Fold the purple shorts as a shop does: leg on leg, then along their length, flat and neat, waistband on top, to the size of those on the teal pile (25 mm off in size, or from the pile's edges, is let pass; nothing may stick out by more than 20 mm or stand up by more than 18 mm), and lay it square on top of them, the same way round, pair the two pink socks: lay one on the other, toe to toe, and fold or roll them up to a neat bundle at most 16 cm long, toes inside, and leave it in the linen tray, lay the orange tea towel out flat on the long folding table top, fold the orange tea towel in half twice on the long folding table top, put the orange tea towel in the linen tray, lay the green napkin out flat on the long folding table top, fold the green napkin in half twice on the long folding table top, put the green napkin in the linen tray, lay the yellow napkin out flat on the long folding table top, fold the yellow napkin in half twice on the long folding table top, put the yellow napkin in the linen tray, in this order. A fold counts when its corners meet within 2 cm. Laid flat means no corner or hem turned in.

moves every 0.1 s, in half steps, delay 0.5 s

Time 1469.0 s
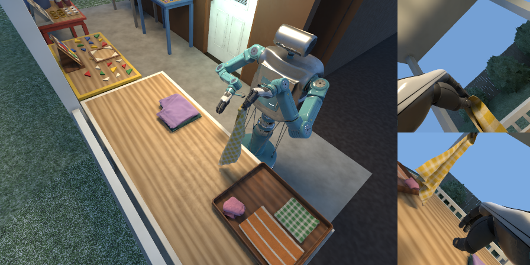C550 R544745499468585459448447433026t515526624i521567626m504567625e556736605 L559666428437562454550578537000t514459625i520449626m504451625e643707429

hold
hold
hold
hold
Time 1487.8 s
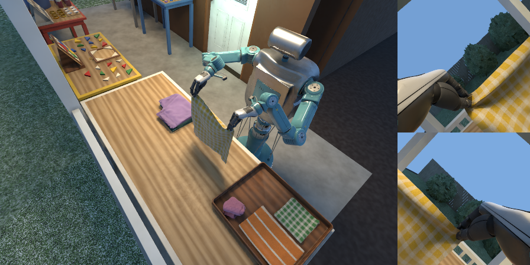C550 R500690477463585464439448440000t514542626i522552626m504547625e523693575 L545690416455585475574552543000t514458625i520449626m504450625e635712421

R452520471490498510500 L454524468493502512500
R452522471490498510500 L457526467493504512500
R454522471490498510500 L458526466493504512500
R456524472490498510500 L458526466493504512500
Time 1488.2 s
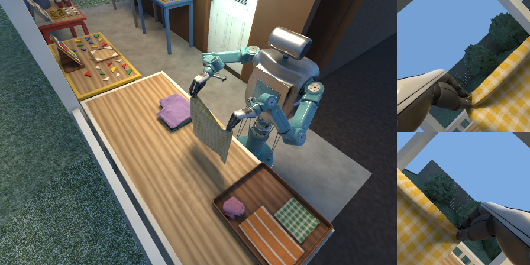C550 R496691475461584462440446441000t514542626i522552626m504547625e523695574 L542692414453584474573554541000t514459625i520449626m504450625e634714422

R454528471491500508500 L458530466493506512500
R455530473491500508500 L462530467494506511500
R467524478492500507500e505514484 L472526471496504509500
R478518483494500505500 L480518480496502505500
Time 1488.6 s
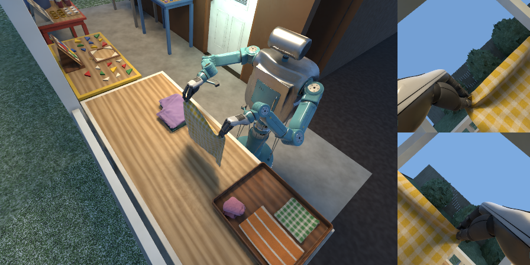C550 R486695469456578456445438444000t514542626i522552626m504547625e524699571 L532696408445578471569562537000t514459625i520449626m504450625e634717424

R489510492 L490510490498502503500
hold
hold
hold
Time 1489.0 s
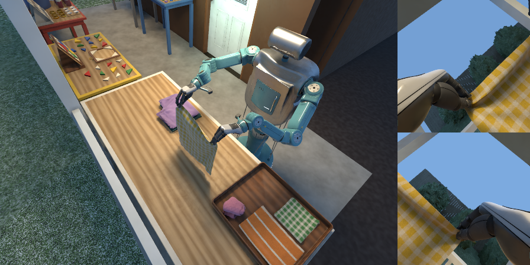C550 R477700463452573451449431448000t514542626i522552626m504547625e526703567 L523702400438573470565568532000t514459625i520449626m504450625e633719426

hold
hold
hold
hold
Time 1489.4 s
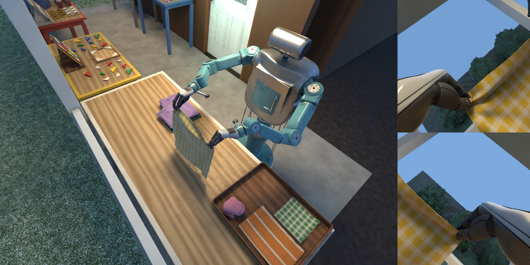C550 R475702461451571450450430449000t514542626i522552626m504547625e526704567 L521704399436571470564570530000t514459625i520449626m504451625e632719426

hold
hold
hold
hold
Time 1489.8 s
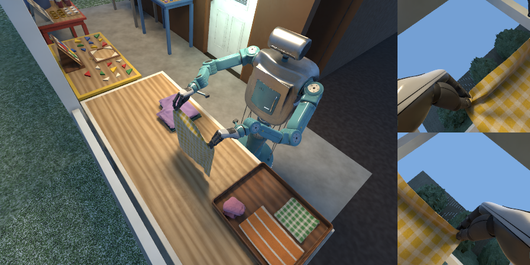C550 R475702461451571450450430449000t514542626i522552626m504547625e526704567 L521704398436571470564570530000t514459625i520449626m504451625e632719426

hold
hold
hold
hold
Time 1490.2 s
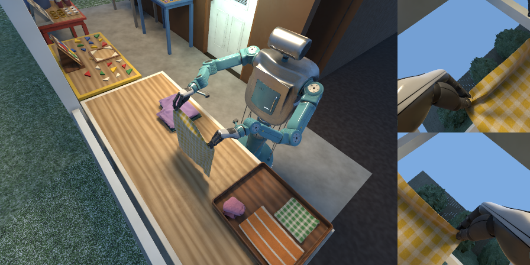C550 R475702461451571450450430449000t514542626i522552626m504547625e526704567 L521704398436571470564570531000t514459625i520449626m504451625e632719426

hold
hold
hold
hold
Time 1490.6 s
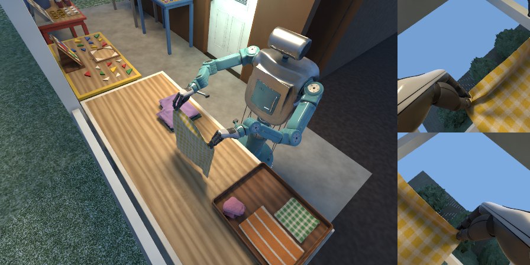C550 R475702461451571450450430449000t514542626i522552626m504547625e526704567 L521704398436571470564570531000t514459625i520449626m504451625e632719426

hold
hold
hold
hold
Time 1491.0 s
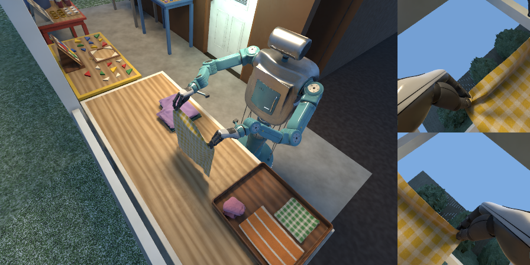C550 R475702461451571450450430449000t514542626i522552626m504547625e526704567 L521704398436571470564570531000t514459625i520449626m504451625e632719426

hold
hold
hold
hold
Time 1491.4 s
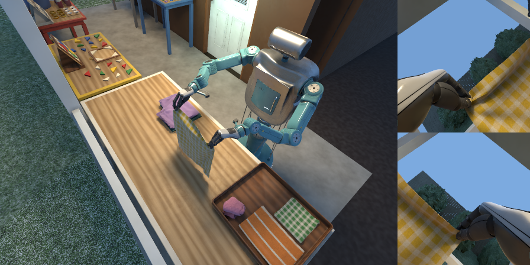C550 R475702461451571450450430449000t514542626i522552626m504547625e526704567 L521704399436571470564570531000t514459625i520449626m504451625e632719426

R500502500 L498502499
R498514496 L494516498
R495528494 L491530498
R500538497 L497540500
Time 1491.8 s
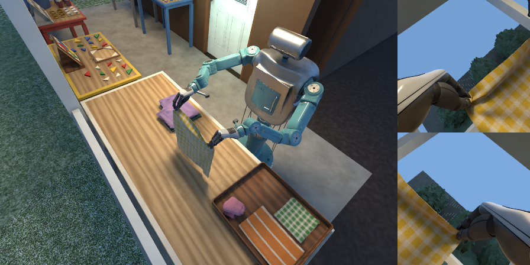C550 R475702461451571450450430449000t514542626i522552626m504547625e526704567 L521704399436571470564570531000t514459625i520449626m504451625e632719426

R511540506 L508540506500502500500
R530534523501500498500 L529534522501502498500
R547530538 L545528537501502498500
R553528543504500498500e504520548 L553524543501502498500e551532496
R552530537 L551526541502504497500
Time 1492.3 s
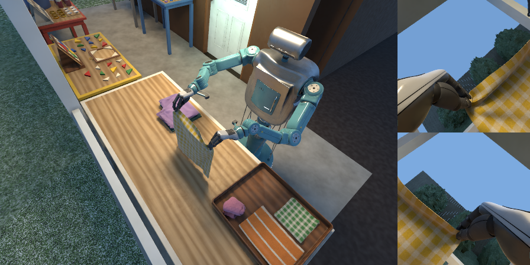C550 R474706460451571450450430449000t514542626i522552626m504547625e527707566 L520708398436571470564570531000t514459625i520449626m504451625e633721427

R548532533502500497500 L548530536501504496500
R544534531504500495500 L545536534501504496500
R542534534e506512535 L542536531502504494500
R545536534504500498500 L543536530
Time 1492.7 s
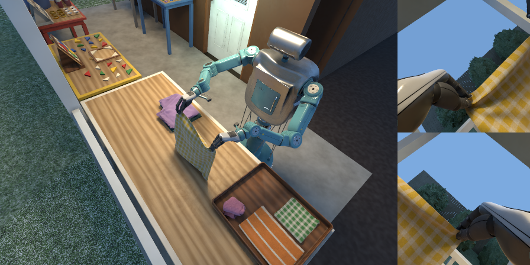C550 R481713465451572450450430449000t514542626i522552626m504547625e528713574 L527715403437572471565570530000t514459625i520449626m504451625e641728427

R545538534505500496500 L541534529502504497500
R545538534504500495500 L541536529502504497500
R542538531502500497500 L540536527501504496500
R540538530502500497500 L541538529501506496500
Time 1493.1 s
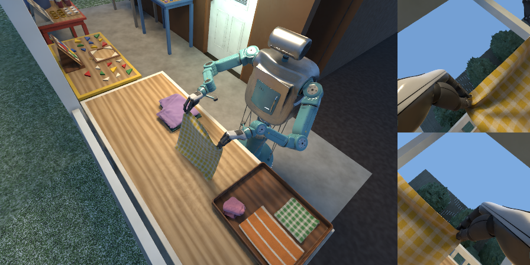C550 R491720472453574452448433447000t514542626i522552626m504547625e529717582 L537721411438574474568568529000t514459625i520449626m504450625e651734428

R541538529502500497500 L540540530501506496500
R542538527504500498500 L537540531504506495500
R541540529504500498500e512512524 L537540531
R539542532502500497500 L537540531501504496500
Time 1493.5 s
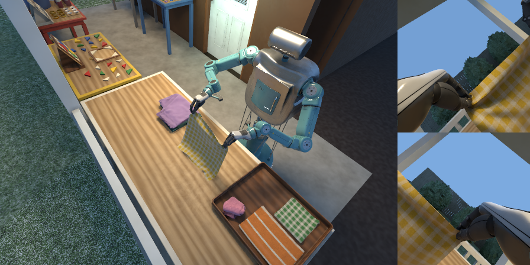C550 R501728480454576454447435446000t514542626i522552626m504547625e532721589 L546729417439576476570565528000t514459625i520449626m504450625e660738429

R539542532504500495500 L538542529501506496500
R538542529 L538542529501506496500
R537542528504500498500 L538542529502504497500
R540544527504500498500 L538542526501504496500
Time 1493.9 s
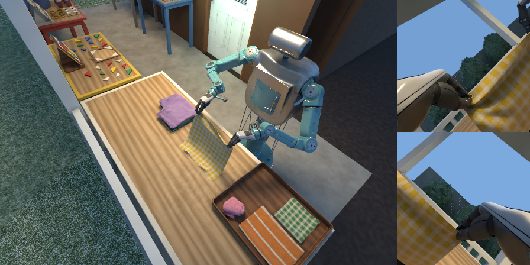C550 R510736486456578455446437444000t514542626i522552626m504547625e535724594 L554737424440578480573563526000t514459625i520449626m504450625e669741431

R540546527 L536542525501506496500
R538546529501500498500e521512526 L536544525500508497500
R537546528502500497500 L538544526501508498500
R535544527 L536542525501508498500
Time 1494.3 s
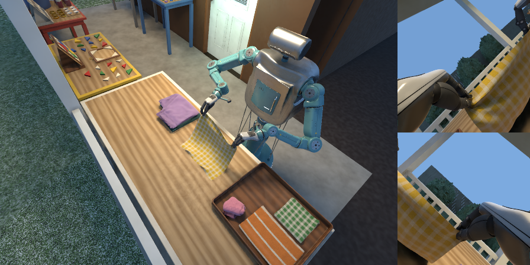C550 R518744492457579456445439443000t514542626i522552626m504547625e539727600 L562746430442579482576561524000t514459625i520449626m504450625e679744435

R527536520 L528534519501506498500
R519526514 L518526513501504498500
R510514507 L508514506
hold
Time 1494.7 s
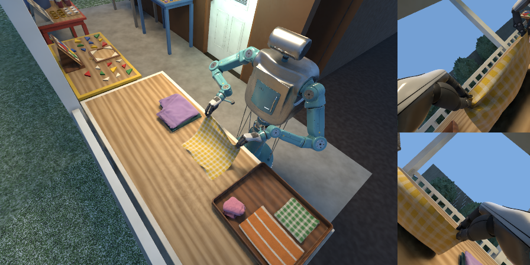C550 R526754498458580458444441442000t514542626i522552626m504547625e544730605 L570755435443581485578559521000t514459625i520449626m504450625e689744438

L500500500
hold
hold
hold
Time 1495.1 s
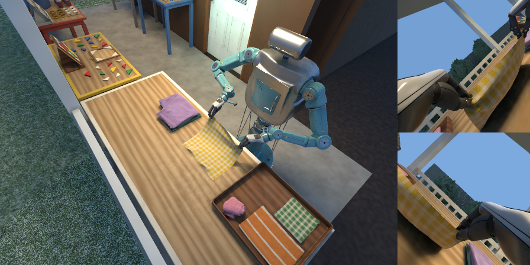C550 R531761502459581458443442442000t514542626i522552626m504547625e547733608 L575762439443581488579558518000t514459625i520449626m504450625e694744440

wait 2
R504508505 L506506505
R510516510 L510514510500502500500
R515524514 L516520512499504502500
R518528516499500502500 L520526513499506502500
R517532518 L522530517499506502500
R517534518499502502500e514506511 L522532517499506502500
R518534516499502502500 L521532516499504502500
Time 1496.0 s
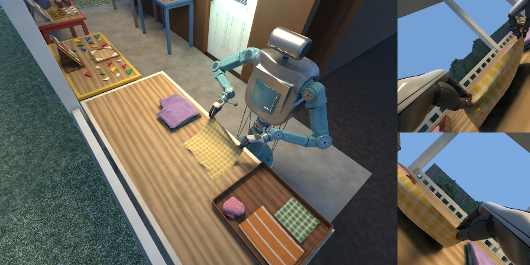C550 R532762503459581458443442442000t514542626i522552626m504547625e548733609 L576763440443581488579558518000t514459625i520449626m504450625e695744441

R519534514498500503500 L522534514500504503500
R519534514498500503500 L520534513499506504500
R519534514498500503500 L519534512499506504500
R519534514498500503500 L516534512499506504500
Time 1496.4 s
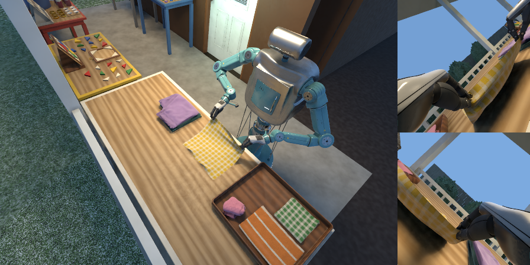C550 R536769507458581458443441443000t514542626i522552626m504547625e551734612 L581769444441580490579560514000t514459625i520449626m504450625e700744445

R519536514498500503500 L516534512499504504500
R519536514496500502500 L516534512499504504500
R518536513496500502500 L514532511500506503500
R513530510 L510524507500504503500
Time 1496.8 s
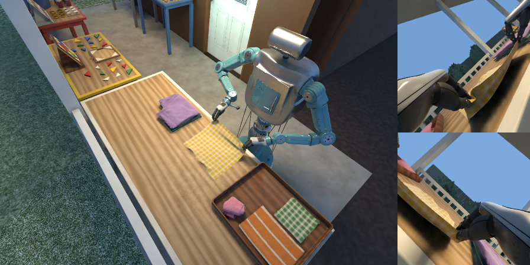C550 R540776510456579457445439444000t514542626i522552626m504547625e555737614 L585776446439579492578562511000t514459625i520449626m504450625e705744450

R508522506 L505518504
R505510504 L502510501
Re495498496
L500500500
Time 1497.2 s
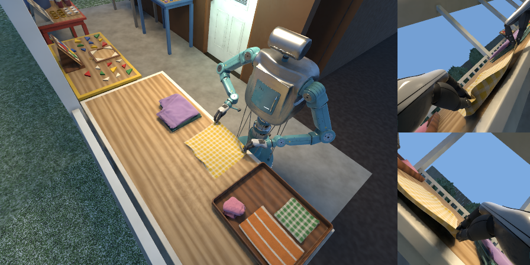C550 R543783512455577455446436445000t514542626i522552626m504547625e559739615 L588783449436577494576564507000t514459625i520449626m504450625e707745455

hold
hold
hold
hold
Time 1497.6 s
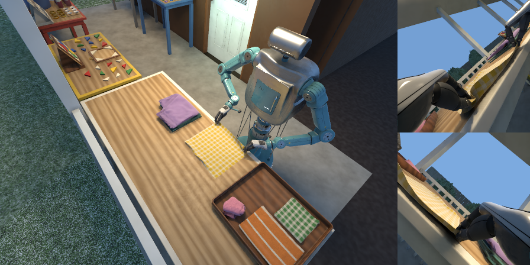C550 R545786513455577454446436446000t514542626i522552626m504547625e560740615 L589785449436576494576565507000t514459625i520449626m504450625e707746457

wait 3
R495486494 L495488496500498497500
R488468489503500500500 L489476492
R479452482504500498500 L484460485501496496500
R474442478505500496500 L480450483502492494500
R471438476 L474444481501492496500e479490459
R470440477501498498500 L468444479500492497500
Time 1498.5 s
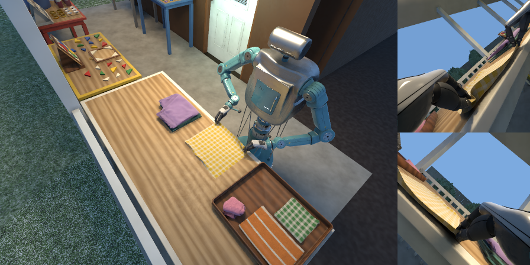C550 R545786513455577455446436445000t514542626i522552626m504547625e559739615 L589785449436577494576564507000t514459625i520449626m504450625e707746456

R468440476 L467446478500492497500
R466440475e466480482 L467446478500492500500
R464442475 L465444476500492500500
R462444474501500498500 L464444475500490500500
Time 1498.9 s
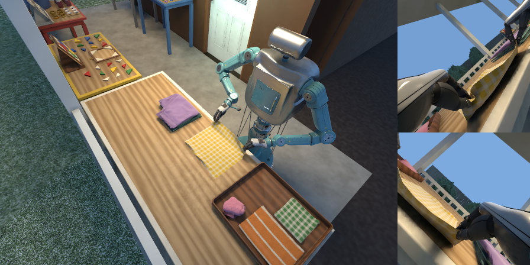C550 R540775509456579457445438444000t514542626i522552626m504547625e555737613 L585776446439579492578562511000t514459625i520449626m504450625e704744449

R462444471 L464444475500490500500
R461444468 L463444472500492500500
R461448468 L462446471500492500500
R461450468 L460448473500492500500
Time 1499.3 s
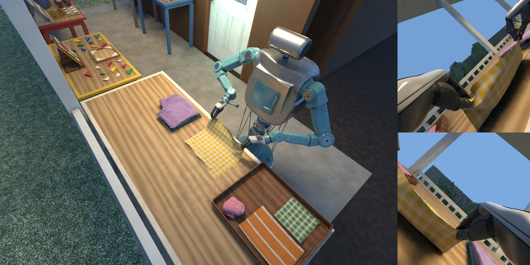C550 R533763504457579456445439443000t514542626i522552626m504547625e548733610 L578765441440579488578561515000t514459625i520449626m504450625e697744442

R460450470 L460450473500492500500
R460452470499502502500e474478471 L459452471499494502500e448490476
R460452470498500503500 L458454469498494503500
R458452469496500505500 L460456467498494506500
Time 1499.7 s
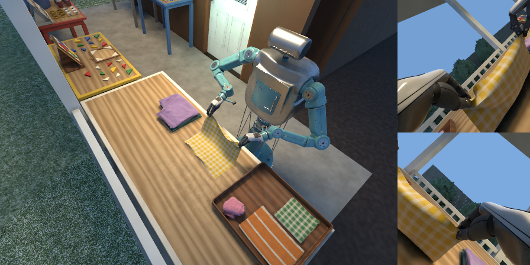C550 R525751498457580457445439443000t514542626i522552626m504547625e542729604 L570753436442580485577560520000t514459625i520449626m504450625e687743437

R455452466 L460458467498496506500
R454452465496500502500 L458458466499496504500
R454452465496500502500 L455456466498494503500
R455454466496500505500 L454454468498494503500
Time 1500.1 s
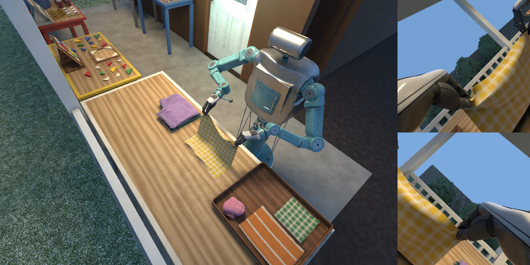C550 R517741492457579457445439443000t514542626i522552626m504547625e537725598 L562743430442579481576561524000t514459625i520449626m504450625e675742432

R455456466496500505500e482476467 L456454469499494504500
R455456466 L457456467499496504500
R457454467496500502500 L456456469498496506500
R456454469495500504500 L456456469496496505500
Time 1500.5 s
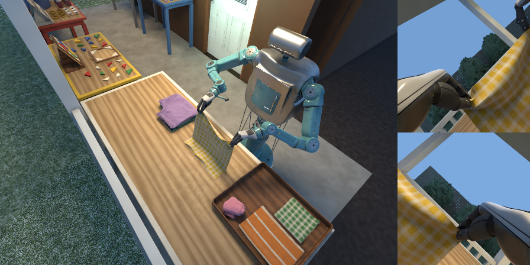C550 R507731484455577455446436445000t514542626i522552626m504547625e533722591 L553734423440577479573563526000t514459625i520449626m504450625e665739430

R456454469494500505500 L457456467498496506500
R454454468496500505500 L457454467498496506500
R455454466496500505500 L457454467497496508500
R455456466496500505500 L457456467495496506500
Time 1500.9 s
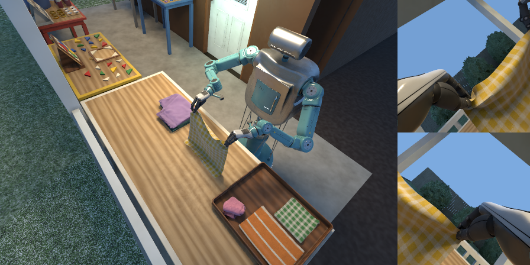C550 R498722477453575454447434446000t514542626i522552626m504547625e530717584 L543724416439576476570565528000t514459625i520449626m504450625e654735428

R454460465495500504500 L457460467496496505500
R453462462494500505500e493472460 L455464466498496506500e458464496
R452466461494500505500 L452468464497498508500
R452470461494500508500 L450470460496498509500
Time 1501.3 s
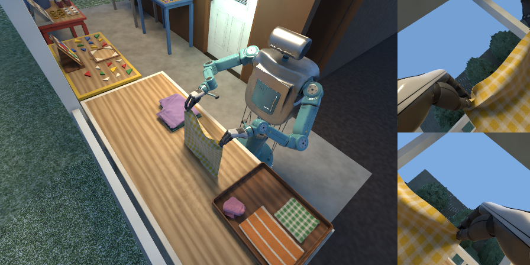C550 R488712470451573451449431448000t514542626i522552626m504547625e528713576 L534715409437573473567569529000t514459625i520449626m504450625e644729427

R452472461494500508500 L447470460496500509500
R451474463492500507500 L450472460497500508500
R460480470 L460480467498500506500
R471488478496500505500 L471488476498500506500
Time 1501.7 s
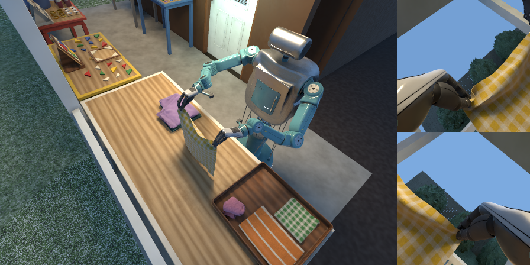C550 R478704463449569449452428451000t514542626i522552626m504547625e527707568 L524707402435570470563572530000t514459625i520449626m504450625e635722426

R486494489498500503500 L485494486
hold
L500500500
hold
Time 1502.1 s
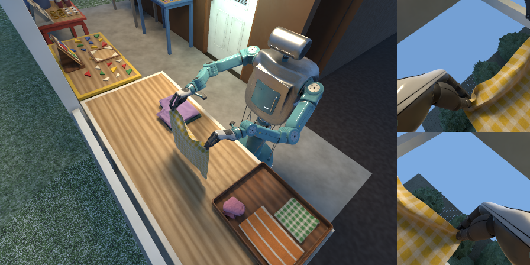C550 R468698455446565446455424454000t514542626i522552626m504547625e528703558 L514701393431565468559576528000t514459625i520449626m504450625e627714428

hold
hold
hold
hold
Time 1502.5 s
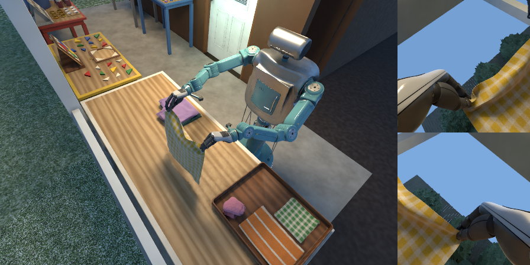C550 R465697452445563445456423454000t514542626i522552626m504547625e528702556 L511699391430564468558577527000t514459625i520449626m504451625e625712428

hold
hold
hold
hold
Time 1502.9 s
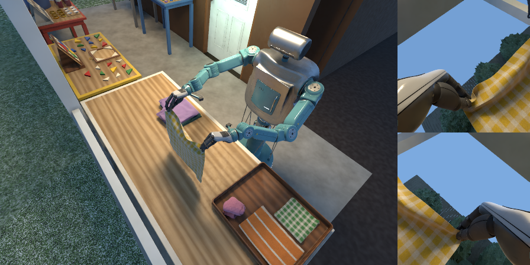C550 R465697453445563445456423454000t514542626i522552626m504547625e528702556 L511700391430564468558577527000t514459625i520449626m504451625e625712428

hold
hold
hold
hold
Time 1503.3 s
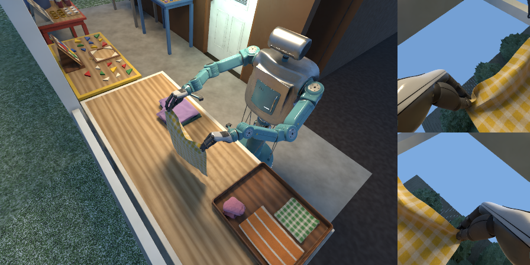C550 R465697453445563445456423454000t514542626i522552626m504547625e528702556 L511700391430564468558577527000t514459625i520449626m504451625e625712428

hold
R501512506501500498500 L505512504500500497500
R506526512502500497500 L511524508501500496500
R518530519504500495500 L524530515502498494500
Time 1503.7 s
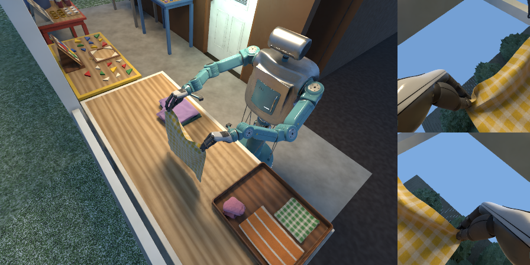C550 R465697453445563445456423454000t514542626i522552626m504547625e528702556 L511700391430564468558577527000t514459625i520449626m504451625e625712428

R532526524505500494500 L535524524504498495500
R539524532505500494500 L543522530504500495500
R542522534506500495500e493512545 L543522533503500492500
R542526531508500493500 L540528533504500491500
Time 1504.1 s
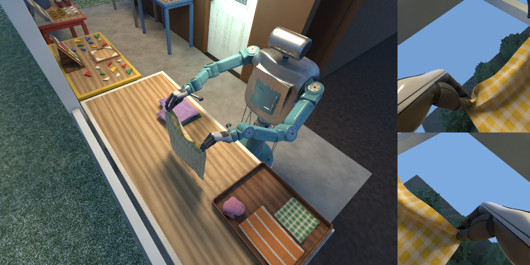C550 R465698453446564446455423454000t514542626i522552626m504547625e528704557 L512701391431565468559576527000t514459625i520449626m504451625e626714428

R540530530508500493500 L537532531504502491500
R541532529506500495500 L536534529503502492500
R540530530504500495500 L537530531502502494500
R538528529504500495500 L539528532502502494500
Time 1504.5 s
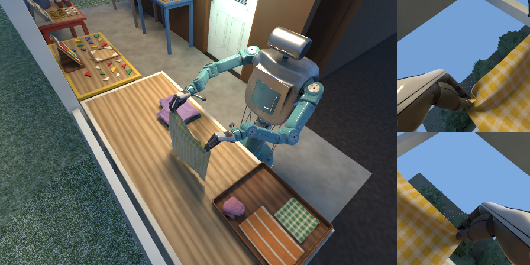C550 R472704459448568448452426452000t514542626i522552626m504547625e527708565 L519707397433568469561574529000t514459625i520449626m504451625e633722427

R537528531504500495500 L540526530502502494500e541518496
R539530532505500496500 L541528529504504495500
R542530531505500496500 L540528527504504495500
R541530529505500496500 L537530528502504494500
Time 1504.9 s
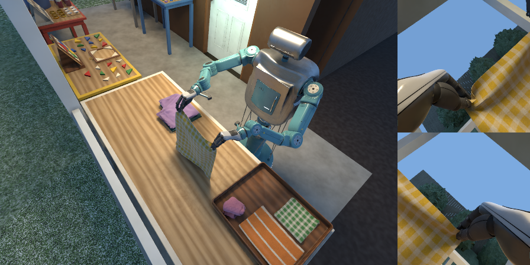C550 R481710465451572451449431449000t514542626i522552626m504547625e527712573 L527713403437572471565569530000t514459625i520449626m504451625e640728427

R538532529504500495500e504508531 L534530528502504494500
R537534531505500494500 L535532527503502492500
R539534532505500494500 L536532529502504494500
R538536529505498496500 L538532529502504494500
